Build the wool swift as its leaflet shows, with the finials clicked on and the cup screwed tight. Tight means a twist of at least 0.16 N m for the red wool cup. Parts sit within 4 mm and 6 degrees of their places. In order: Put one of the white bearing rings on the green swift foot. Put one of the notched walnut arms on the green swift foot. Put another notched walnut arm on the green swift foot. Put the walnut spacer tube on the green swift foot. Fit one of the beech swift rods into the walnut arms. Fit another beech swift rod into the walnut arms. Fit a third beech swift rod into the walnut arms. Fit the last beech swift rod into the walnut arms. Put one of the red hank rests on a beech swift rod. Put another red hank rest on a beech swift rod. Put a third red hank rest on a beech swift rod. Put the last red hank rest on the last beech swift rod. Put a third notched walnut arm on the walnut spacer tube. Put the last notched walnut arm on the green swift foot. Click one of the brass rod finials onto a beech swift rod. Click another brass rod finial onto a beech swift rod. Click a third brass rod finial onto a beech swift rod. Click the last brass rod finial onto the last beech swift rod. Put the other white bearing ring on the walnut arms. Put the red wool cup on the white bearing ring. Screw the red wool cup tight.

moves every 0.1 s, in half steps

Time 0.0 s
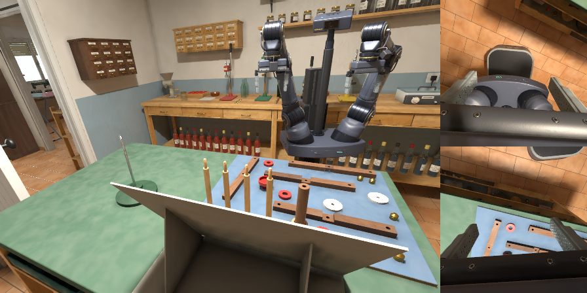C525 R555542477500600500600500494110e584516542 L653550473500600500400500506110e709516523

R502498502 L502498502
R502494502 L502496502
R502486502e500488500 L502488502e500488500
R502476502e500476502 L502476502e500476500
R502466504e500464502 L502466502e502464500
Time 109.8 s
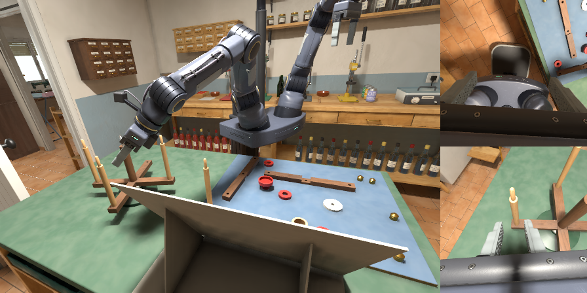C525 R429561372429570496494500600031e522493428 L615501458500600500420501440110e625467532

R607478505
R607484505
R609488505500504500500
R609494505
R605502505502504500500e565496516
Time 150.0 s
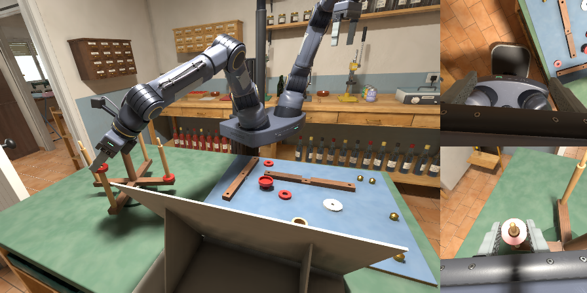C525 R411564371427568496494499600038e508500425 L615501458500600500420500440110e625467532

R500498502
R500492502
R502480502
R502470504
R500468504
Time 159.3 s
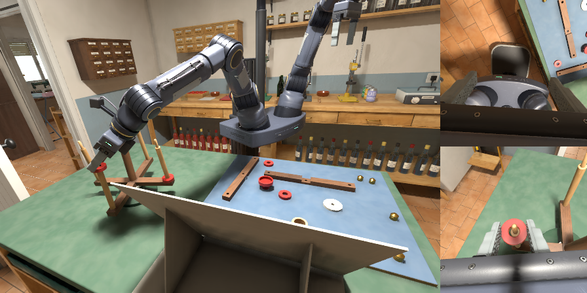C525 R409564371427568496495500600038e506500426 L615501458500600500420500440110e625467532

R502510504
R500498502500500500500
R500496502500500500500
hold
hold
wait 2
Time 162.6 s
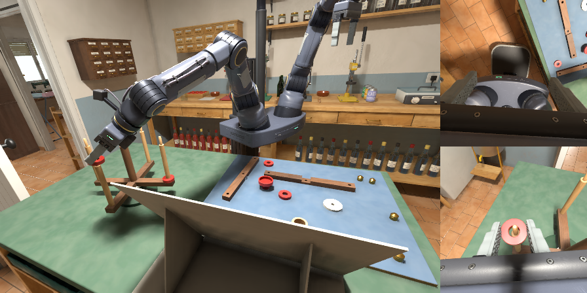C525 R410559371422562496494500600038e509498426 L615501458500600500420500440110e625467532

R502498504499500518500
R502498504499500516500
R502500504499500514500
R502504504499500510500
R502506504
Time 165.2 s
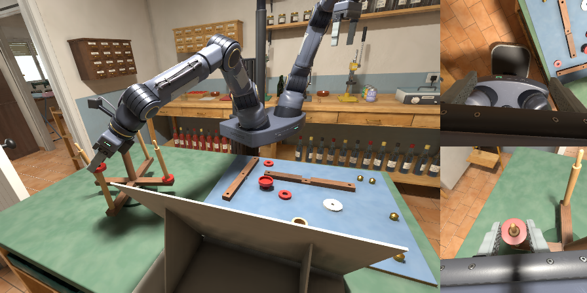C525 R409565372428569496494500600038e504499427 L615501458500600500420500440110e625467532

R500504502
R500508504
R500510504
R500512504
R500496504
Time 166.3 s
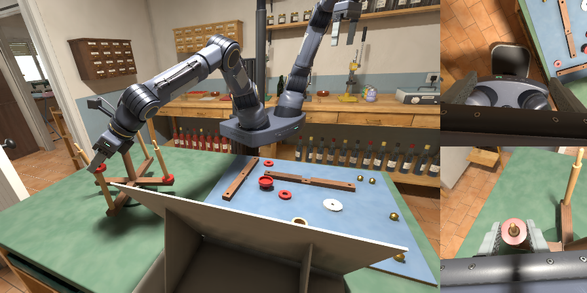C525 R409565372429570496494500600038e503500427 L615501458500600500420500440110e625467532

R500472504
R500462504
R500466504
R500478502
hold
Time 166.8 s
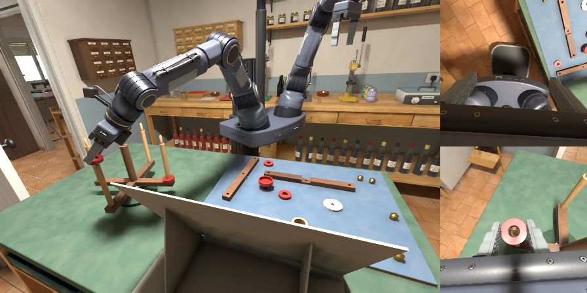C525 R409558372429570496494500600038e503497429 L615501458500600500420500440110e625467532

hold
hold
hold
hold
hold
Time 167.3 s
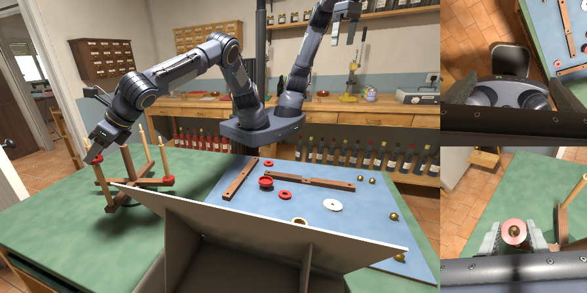C525 R409558372429570496494500600038e503497429 L615501458500600500420500440110e625467532

hold
hold
hold
hold
hold
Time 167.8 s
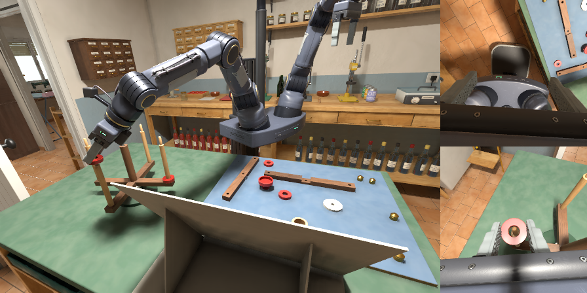C525 R409558372429570496494500600038e503497429 L615501458500600500420500440110e625467532

hold
hold
hold
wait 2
R500498504500500504500
R500498504499500512500
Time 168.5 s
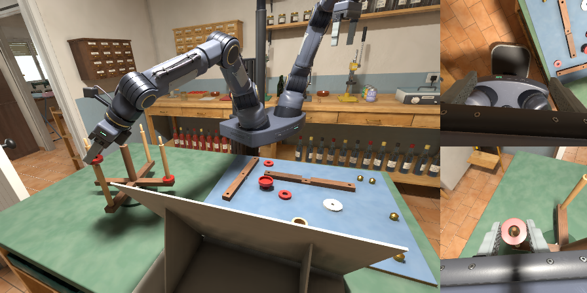C525 R409558372428569496494500600038e504497429 L615501458500600500420500440110e625467532

R504500504499500516500
R504500506499500518500
R504500506499500518500
R504500506499500518500
R504500506499500516500
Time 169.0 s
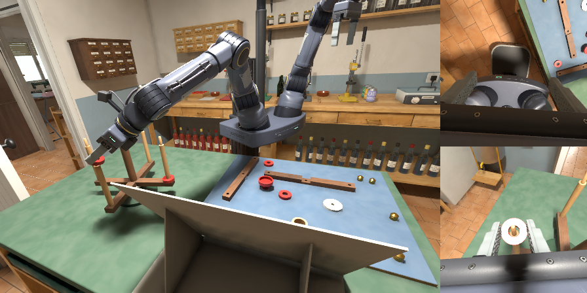C525 R410559372418556495494500600038e512498425 L615501458500600500420500440110e625467532

R502502504499500512500
R502502504499500508500
R502506504
R500508502
R496508502
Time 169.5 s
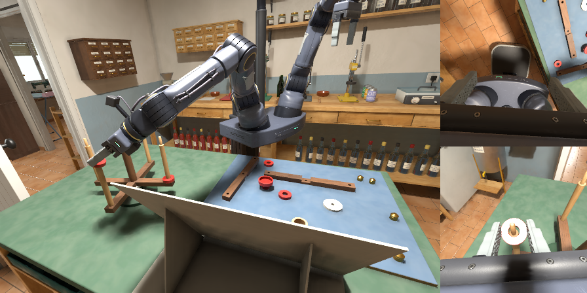C525 R410561372414551495494500600038e516501422 L615501458500600500420500440110e625467532

R494506502
R494506502500500496500
R496508502501500492500
R498506504501500486500
R500506504499500484500
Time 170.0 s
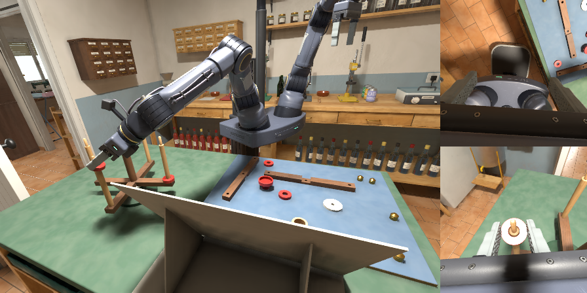C525 R409563372417556496494499600038e512501423 L615501458500600500420500440110e625467532

R500504504501500482500
R500506502501498482500
R498504502501500482500
R498506502501500484500
R500506504499500490500
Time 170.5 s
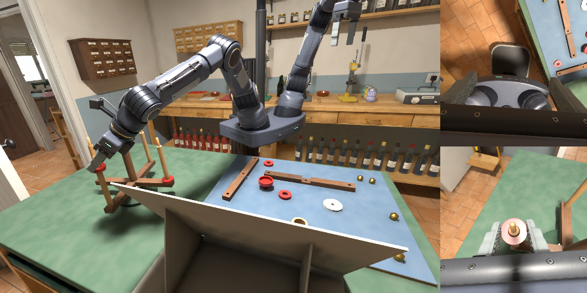C525 R408565372427569496494499600038e503499427 L615501458500600500420500440110e625467532

R500506504500500494500
R502508504
R500506504
hold
hold
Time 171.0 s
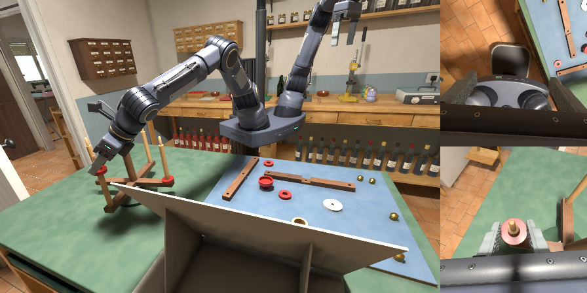C525 R408567372429571496494500600038e502500427 L615501458500600500420500440110e625467532

hold
R500500502
R500512502
R500528504
R500546506
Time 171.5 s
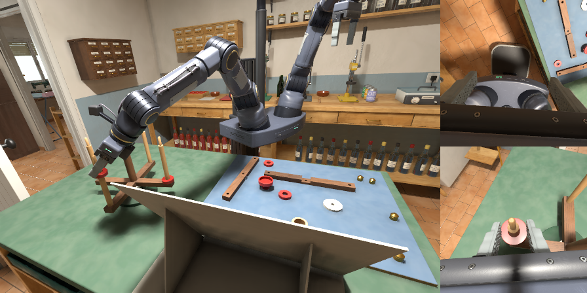C525 R408570372429571496494500600038e502501426 L615501458500600500420500440110e625467532

R500560506
R500568502
R500572500
R502568502
R502556504
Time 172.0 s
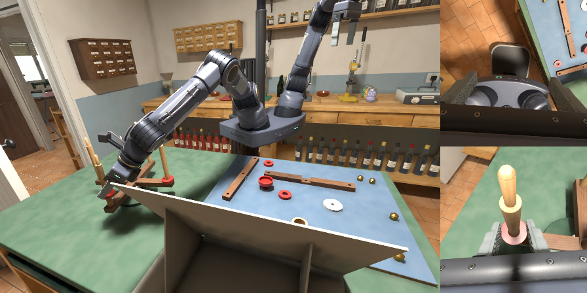C525 R408589372429570496494500600038e502511421 L615501458500600500420500440110e625467532

R502542504
R502530504500500500516
R500514502
hold
hold
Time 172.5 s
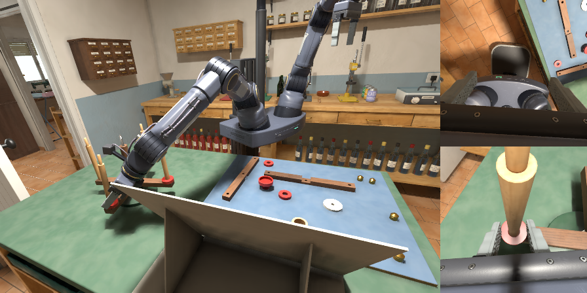C525 R408597372429570496494500600039e501515419 L615501458500600500420500440110e625467532

R500498504
hold
hold
hold
hold
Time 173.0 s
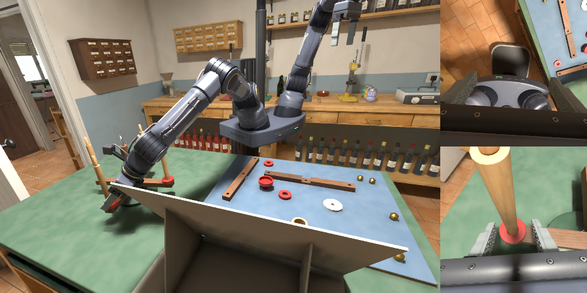C525 R408597372429570496494499600054e501515419 L615501458500600500420500440110e625467532

hold
hold
hold
hold
hold
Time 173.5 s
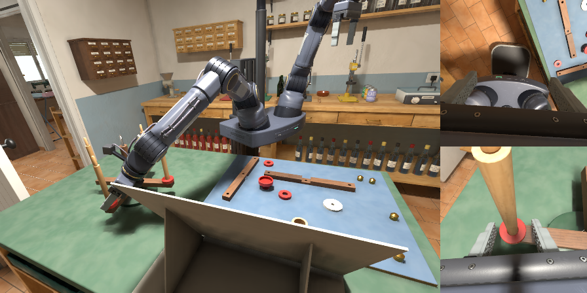C525 R408597372429570496494499600054e501515419 L615501458500600500420500440110e625467532

hold
hold
hold
hold
hold
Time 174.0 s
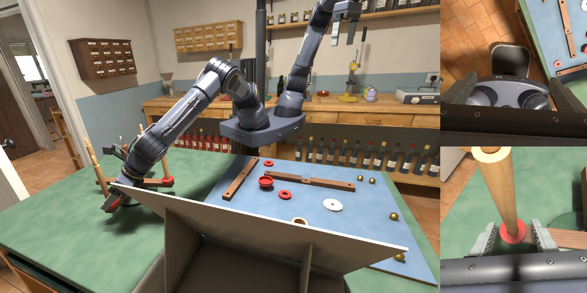C525 R408597372429570496494499600054e501515419 L615501458500600500420500440110e625467532

hold
hold
hold
hold
hold
R506482502
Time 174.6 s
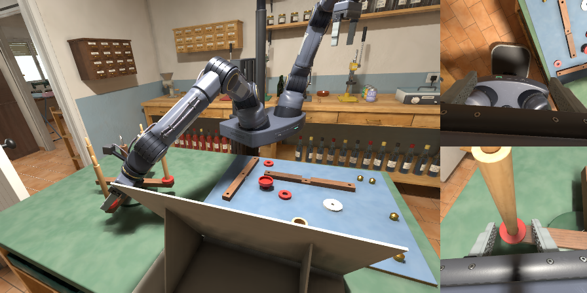C525 R408597372429570496494499600054e501515419 L615501458500600500420500440110e625467532

R514462503
R524440504
R532424506
R539412507e534440524
R539406507500500500505e534440528
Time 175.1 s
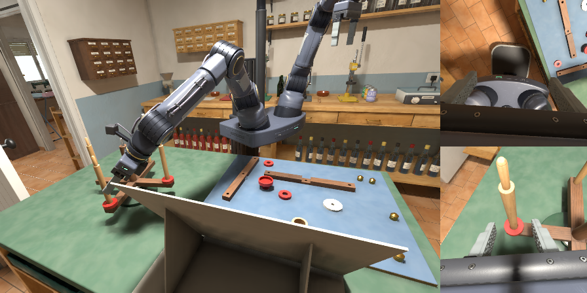C525 R415580373429570496494500600054e508502423 L615501458500600500420500440110e625467532

R536414506
R536424506
R552438504500500498500
R568448501500500496505
R586460502501500492497
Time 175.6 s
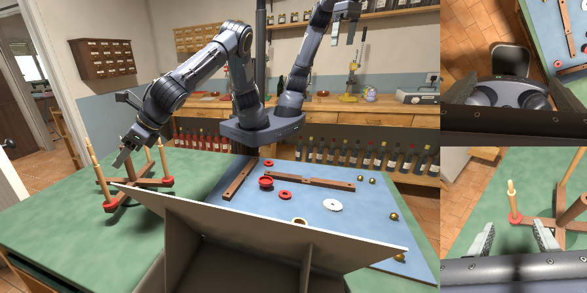C525 R427563373430571495493500600059e516489432 L615501458500600500420501440110e625466532

R596474503501502488500
R601484507501502486500
R607492513501500482500
R607500517501500480500
R608506521503504480500
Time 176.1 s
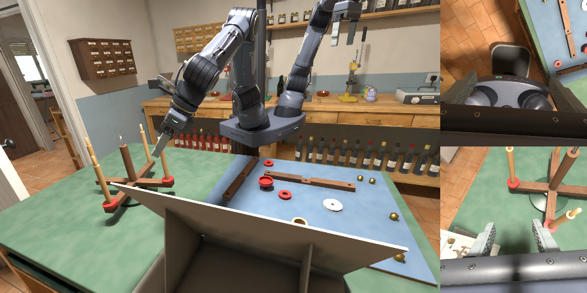C525 R454558374440580496494500600056e522479442 L615501458500600500420501440110e625466532

R608512525503508480500
R606518531501512480500
R603520535501516484500e521486521
R601522539501518486500e523490518
R599528543499518490500e521490519
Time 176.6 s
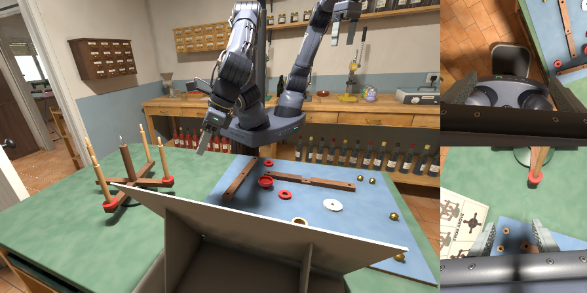C525 R482562381453588502504500600056e526474449 L615501458500600500420500440110e625467532

R591530548500518494500e521490517
R586530552500518498500e525492512
R582532555500518502500e531496510
R578536559502518506500e540500505
R576538563503518510500
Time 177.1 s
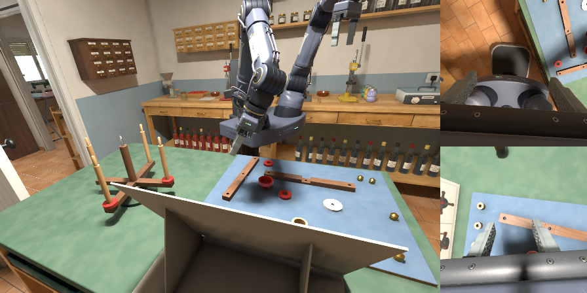C525 R509572396455589510522500598056e534472453 L615501458500600500420501440110e625467532

R571538567505516514500
R569538573505516516500
R567536576505516516500
R567534576507514518500
R561536574507508518500
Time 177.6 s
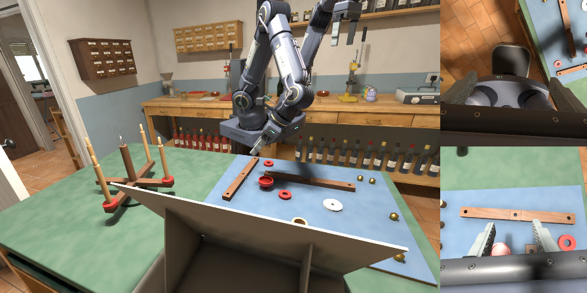C525 R528582415444580521536500593056e552475453 L615501458500600500420500440110e625467532

R559540572507502516500e579528505
R553544573507500514500e577532507
R549546575505500512500e569534509
R543548569505502508500e561534508
R534544556502502504500e550532503
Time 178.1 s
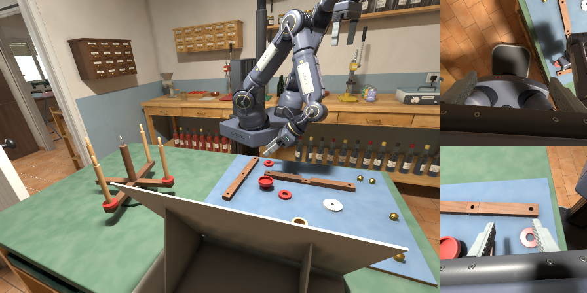C525 R542594433435572525537500593056e572484455 L616501458500600500420500439110e625467532

R523538537502500502500
R511532521
R503518510
hold
hold
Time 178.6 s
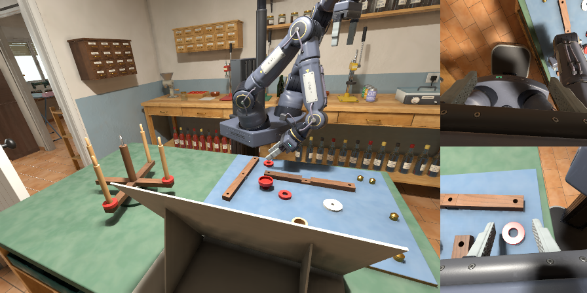C525 R546602440434570527537500593056e577489455 L616501458500600500420500440110e625466532

hold
hold
hold
R498498498
hold
hold
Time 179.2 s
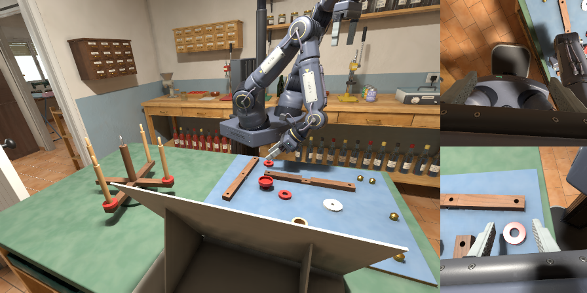C525 R546602439434570527537500593056e577488454 L616501458500600500420500440110e625466532

R500500502
hold
R498502502
R498516502
R496534502
R494540502
R494534504
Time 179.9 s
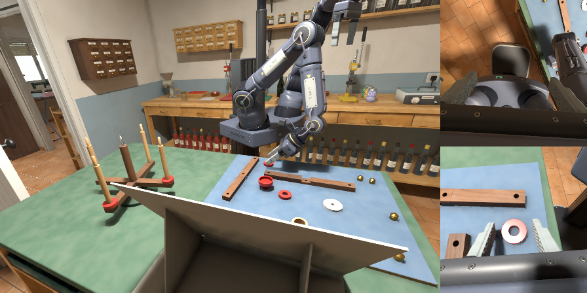C525 R545608440434570527537500593056e580493451 L616501458500600500420500440110e625466532

R496518504
R498506502498502498500
hold
R498498502500500500460
R500498500500500500460
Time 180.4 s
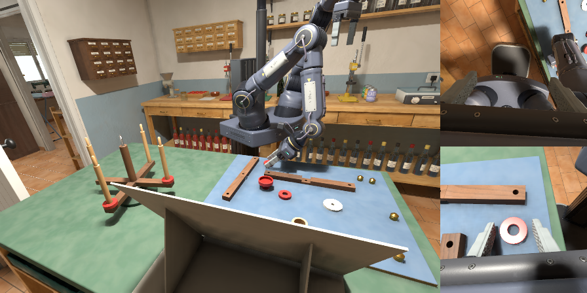C525 R545611440434571527538500593056e581495450 L616501458500600500420500440110e625466532

R500498500500500500460
R500500502500500500460
R500500502500500500460
R500500502500500500490
R500500502500500500490
R498500502500500500490
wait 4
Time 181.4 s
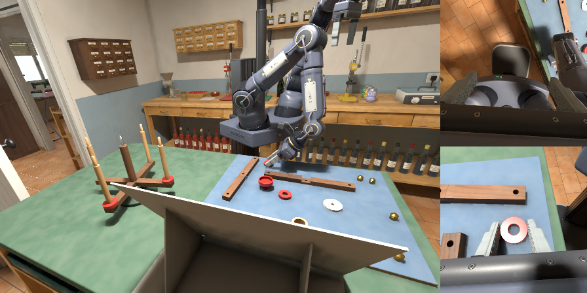C525 R545611440434570527538500593041e581495450 L616501458500600500420500440110e625466532

R500482502
R498464502
R488444499
R474428496
R455422493500498500500
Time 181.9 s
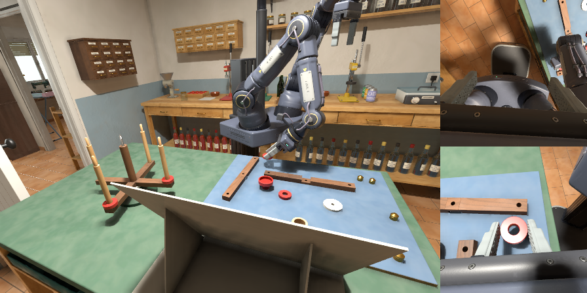C525 R542599439435571527538500593041e574486454 L616501458500600500420500440110e625466532

R437422492
R425434491500498502500e436454524
R415444494500498502500e437462520
R412452496
R406454498500496502500
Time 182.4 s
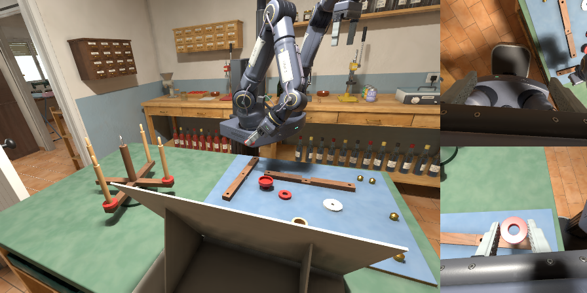C525 R524583437435571526537500593041e554472461 L616501458500600500420500440110e625467532

R406456498
R404456499
R404462503498498502500
R402464505498496502500
R402464503
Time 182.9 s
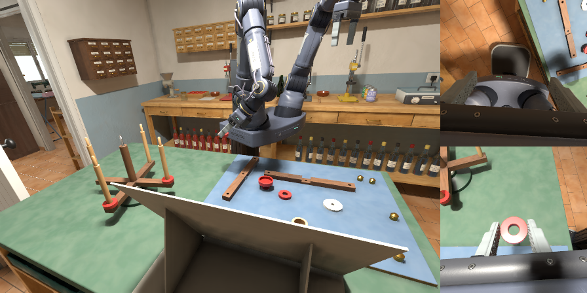C525 R495571437434571524534500594041e528466468 L615501458500600500420500440110e625467532

R404466503500496502500
R408472504
R420478505500498502500e349540544
R422476503
R414470504498498502500
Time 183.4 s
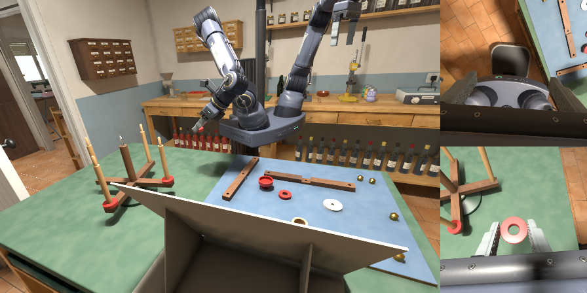C525 R472565437434571523532499595041e490473481 L615501458500600500420500440110e625467532

R406470504
R402470505500498502500e454528555
R402470505500496502500
R404472505
R400472505
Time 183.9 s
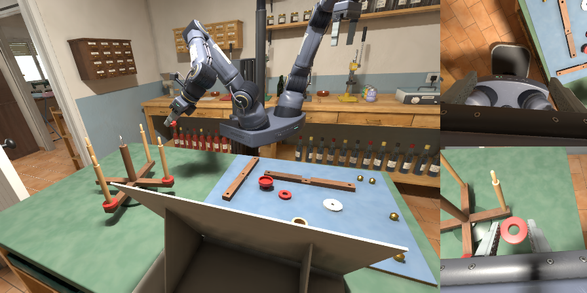C525 R445557438433571521530500595041e477480496 L615501458500600500420500440110e625467532

R400474505500498502500e482516525
R404476505e479518521
R414482504498498502500
R434490503
R454500501
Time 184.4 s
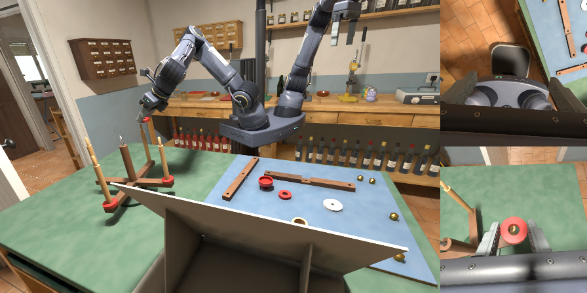C525 R422553439433571521529500596041e472484500 L615501458500600500420500440110e625467532

R474506500
R490504501
hold
hold
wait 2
R504498502
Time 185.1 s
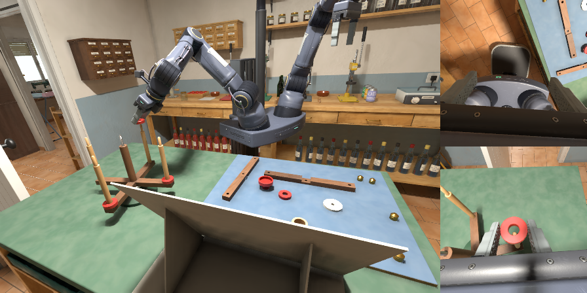C525 R417554439432571520529500596041e471486500 L615501458500600500420500440110e625467532

hold
hold
hold
R502500502
R506504500502498502500
R506506500502498504500
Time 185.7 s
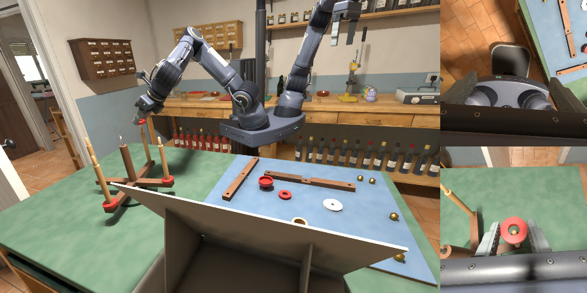C525 R418554439431570520528500596041e471485499 L615501458500600500420500440110e625467532

R504506500502500506500
R502506502503500508500
R502506502503500510500
R502506502501500510500
R504506502501500508500
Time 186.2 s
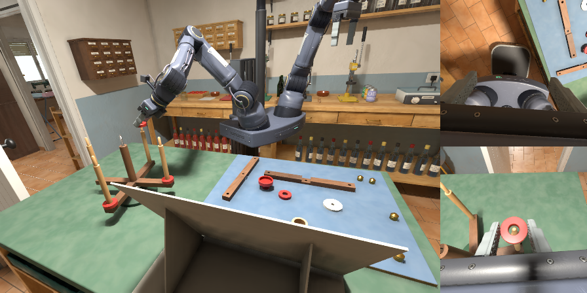C525 R418556439427564522528500596041e472485496 L615501458500600500420500440110e625467532

R504506502503500508500
R504508504503500508500
R504508502503500510500
R502506502503500510500
R502506502502500506500
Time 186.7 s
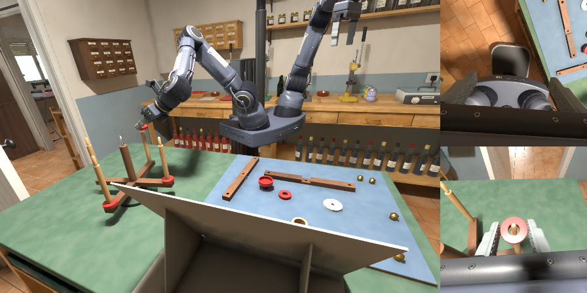C525 R419559439421557523528500596041e471485492 L615501458500600500420500440110e625467532

R502508502502500504500
R502510504
R502508504
R498508504
R496508502
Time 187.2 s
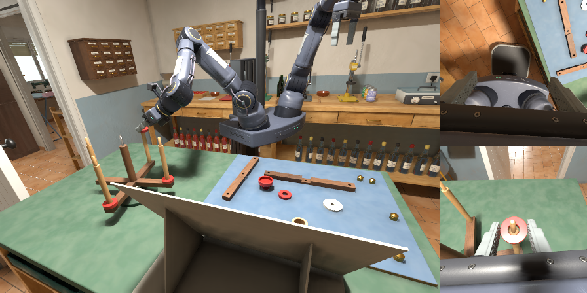C525 R419562439421556524528499596041e470486491 L615501458500600500420500440110e625467532

R496506502498500498500
R496506504498500494500
R498508504497500490500
R500506504495500486500e491510519
R500506502495500484500
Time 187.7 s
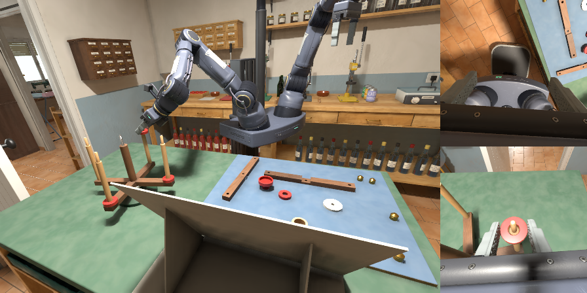C525 R418564439426563522528500596041e468488493 L615501458500600500420500440110e625467532

R500508502495500482500
R500510502495500486500
R500508502497500490500
R502510502498500494500
R502512500
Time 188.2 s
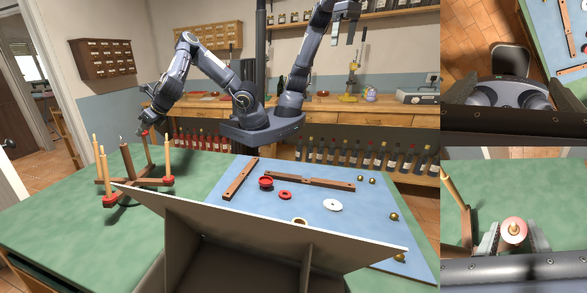C525 R418566439432570520529500596041e467490497 L615501458500600500420500440110e625467532

hold
hold
hold
hold
R502516504
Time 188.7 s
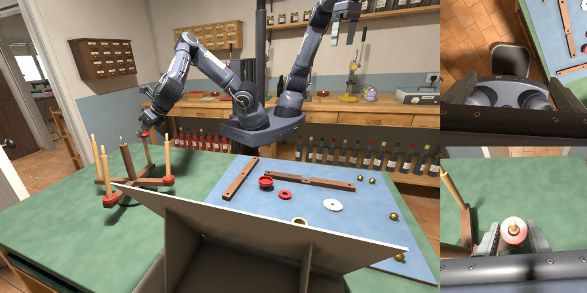C525 R418567439432571520528500596041e466490496 L615501458500600500420500440110e625467532

R502534504
R500552502
R498562502
R502570504
R502574504e463550487
